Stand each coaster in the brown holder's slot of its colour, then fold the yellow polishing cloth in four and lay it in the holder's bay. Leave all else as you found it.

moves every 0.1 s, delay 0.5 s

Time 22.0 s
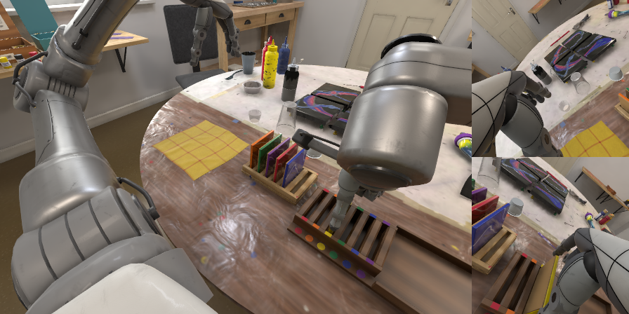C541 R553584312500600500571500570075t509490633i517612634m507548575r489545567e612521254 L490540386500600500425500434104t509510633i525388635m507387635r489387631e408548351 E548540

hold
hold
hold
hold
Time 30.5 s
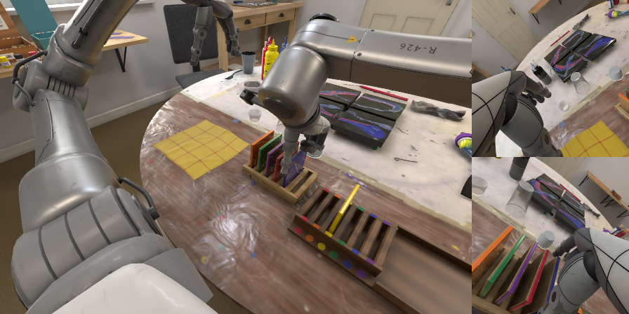C541 R534583345500600500571500570072t509491633i517611635m507547580r489543571e585522274 L487539388500600500425500434104t509510633i525388635m507387635r489387631e406547353 E548540

Rt500519501i500483502r500500497
Rt500518501m500500497r500500497
Rt500518502m500500497r500500497
Rt500519502i501487502m500500497r500500497
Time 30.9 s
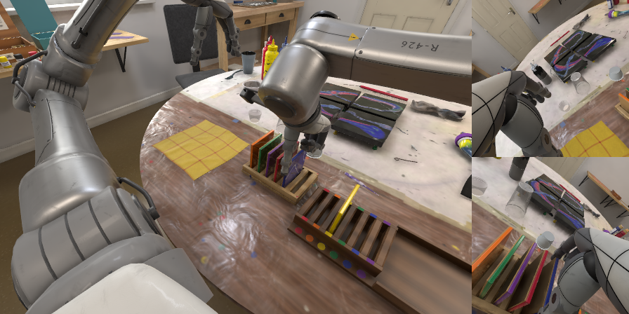C541 R534582345500600500571500570067t509493634i516604637m507547580r489543571e585522274 L487539388500600500425500434104t509510633i525388635m507387635r489387631e405547353 E548540

Rt500519502m500500497r500501497
Rt500519502m500500497r500501497
Rt500519502m500500497r500501497
Rt500519502m500500497
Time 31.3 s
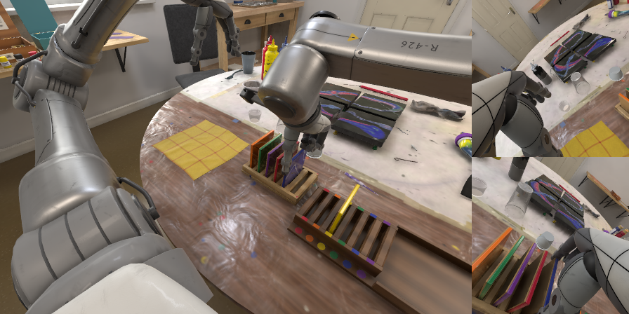C541 R534582345500600500571499570063t510495634i516602637m507547575r489543567e585522273 L487539388500600500425500434104t509510633i525388635m507387635r489387631e405547353 E548540

Rt500519502m500501497r500501498
Rt500514502i500490501m500501499r500501499
Rt500505501i500497501m500500501r500500501
Rt500499500i500501500m500499502
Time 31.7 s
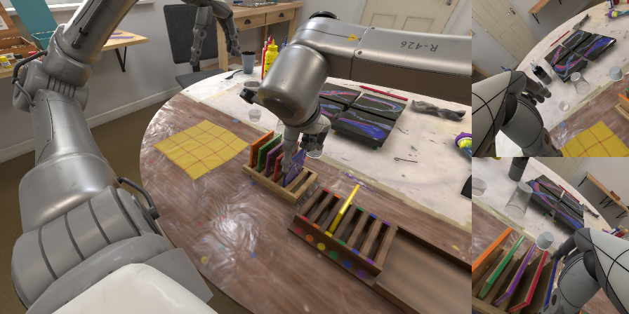C541 R534582345500600501572499570063t510495634i517602637m507547571r489544563e585522274 L487539388500600500425500434104t509510633i525388635m507387635r489387631e405547353 E548540

hold
Ri500501500
Rt500499500
Rt500498500
Rt500498500
hold
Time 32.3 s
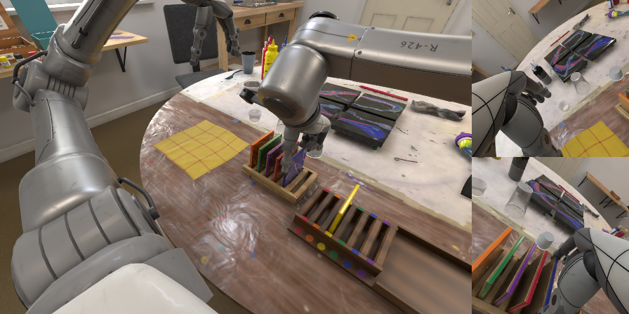C541 R534582345500600500571499570066t509494633i517603637m507547570r489545562e585522274 L487539387500600500425500434104t509510633i525388635m507387635r489387631e405547353 E548540

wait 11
Ri500499500
hold
hold
hold
hold
Rt500501501
Rt500502501
Ri500501500
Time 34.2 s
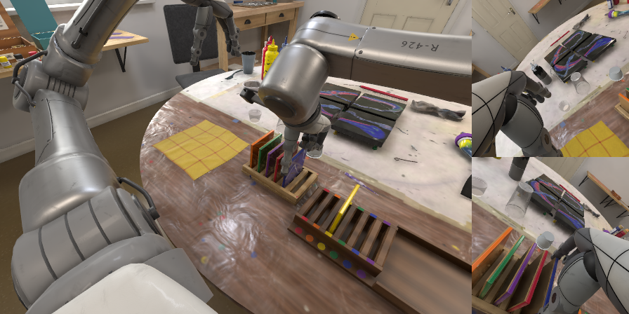C541 R534582345500600500571500570069t509490633i517603637m507547570r489545562e585522274 L487539388500600500425500434104t509510633i525388635m507387635r489387631e406547353 E548540

hold
R499498498
R499497498t500502501
R499496498
R500496498
Ri501499500
Rt500499500
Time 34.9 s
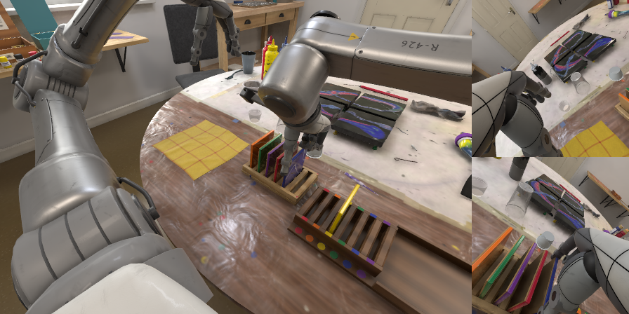C541 R534582345500600500571500570069t509491633i517604637m507547570r489545562e585522274 L487539388500600500425500434104t509510633i525388635m507387635r489387631e405547353 E548540

Rt500502500i499506498m500500510r500498509
Rt501506500
Rt502509500i499507498
Rt501504500i500504499
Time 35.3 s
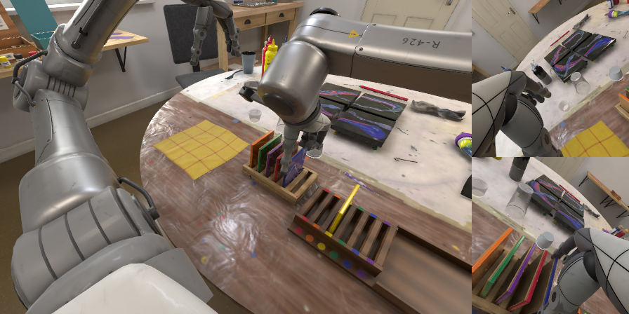C541 R534581345500600500571500570067t509493634i517604637m507547570r489545562e585521273 L487539388500600500425500434104t509510633i525388635m507387635r489387631e406547353 E548540

R500499499t499502501i500495501m500500499r500501500
Rt499509502i500488502m500500497r500500497
Rt500518501i500481502m500500496
Rt500518501m500500497r500500497
